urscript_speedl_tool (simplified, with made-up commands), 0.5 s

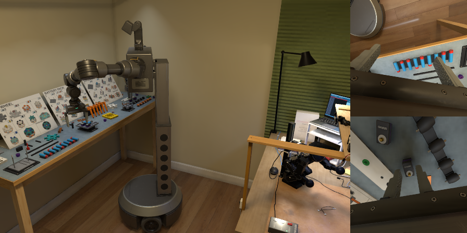R -449 856 2731, 0 100 0, 68 0 -74, 30. L -622 696 1677, 0 100 0, -79 0 -61, 110. Base. Camera 900, 0 36 93, 100 0 0

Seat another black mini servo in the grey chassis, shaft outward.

right: speedl(in_tool([-0.001, 0.000, 0.035, 0.00, 0.00, 0.00]), a=5)
right: rq_move(186)
left: speedl(in_tool([0.000, 0.000, 0.000, 0.00, 0.00, 0.00]), a=5)
left: rq_move(0)
set_base([0.000, 0.000, 0.000])
